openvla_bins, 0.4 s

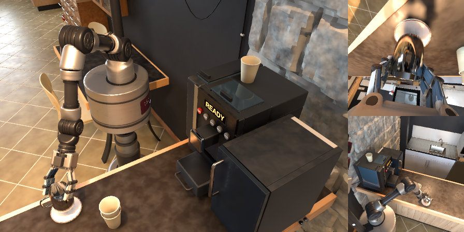R -444 293 1075, -17 98 -5, 97 16 -20, 75. Camera 1027, -1 -78 -63

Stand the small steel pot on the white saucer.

129 135 133 128 128 128 143
